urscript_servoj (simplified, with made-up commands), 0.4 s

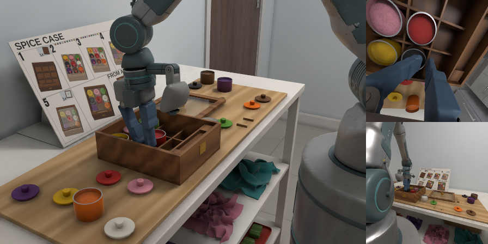R joints -36 29 108 4 50 -70, 422 300 873, -13 -2 -99, -97 -23 13, 13. Torso joints 107. Base. Camera -175 806 1270, 63 -66 -41, -72 -69 0
servoj([-0.6259, 0.5109, 1.8768, 0.0729, 0.8680, -1.2243])
rq_move(218)
set_torso([0.107])
set_base([0.000, 0.000, 0.0000])

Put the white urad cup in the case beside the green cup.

servoj([-0.5349, 0.3523, 1.9724, 0.0490, 0.9222, -1.2980])
